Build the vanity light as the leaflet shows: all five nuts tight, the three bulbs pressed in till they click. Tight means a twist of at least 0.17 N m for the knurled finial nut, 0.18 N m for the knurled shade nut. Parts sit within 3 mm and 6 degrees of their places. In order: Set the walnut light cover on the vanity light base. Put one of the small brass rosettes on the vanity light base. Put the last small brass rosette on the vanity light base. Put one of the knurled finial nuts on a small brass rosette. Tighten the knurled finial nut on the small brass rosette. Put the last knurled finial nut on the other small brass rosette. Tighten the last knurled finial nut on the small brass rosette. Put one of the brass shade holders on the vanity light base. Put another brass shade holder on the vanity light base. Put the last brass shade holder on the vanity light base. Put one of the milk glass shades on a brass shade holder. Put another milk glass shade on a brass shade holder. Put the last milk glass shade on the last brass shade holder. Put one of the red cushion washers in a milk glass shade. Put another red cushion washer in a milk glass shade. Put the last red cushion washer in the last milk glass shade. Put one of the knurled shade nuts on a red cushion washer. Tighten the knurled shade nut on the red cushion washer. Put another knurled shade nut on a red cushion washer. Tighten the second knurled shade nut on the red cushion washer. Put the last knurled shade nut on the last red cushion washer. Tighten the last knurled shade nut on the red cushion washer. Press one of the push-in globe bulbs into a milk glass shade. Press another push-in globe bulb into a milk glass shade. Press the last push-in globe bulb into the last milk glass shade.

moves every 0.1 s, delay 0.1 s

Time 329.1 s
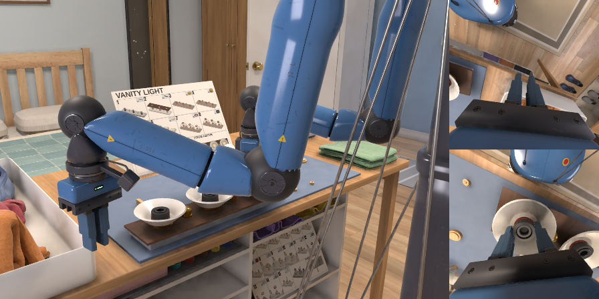C518 R518615528501600500462500408043e592567501 L441601419500600500438500421014e517566416

R499507501500559501500
R499507501500559500500
R499507501500558500500
R499507501500559500500
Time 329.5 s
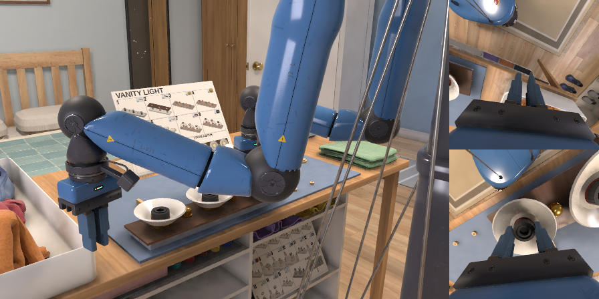C518 R518615528501600500404500473043e592567502 L441601419500600500438500421014e517566416

R499507501501559500500
R499507501501559500500
R499507501500559500500
R499507501500559500500
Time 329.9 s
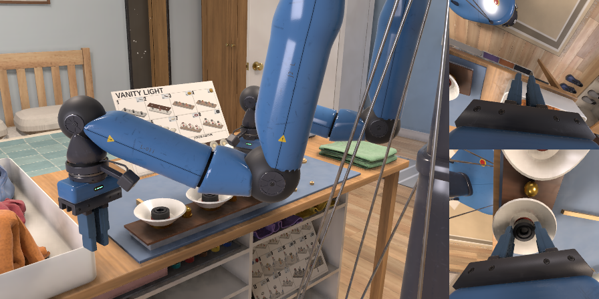C518 R518615528500600500419501558043e592567501 L441601419500600500438500421014e517566416

R499507501500557500500
R500507501500552500500
R500507501500545500500
R500507501500533500500
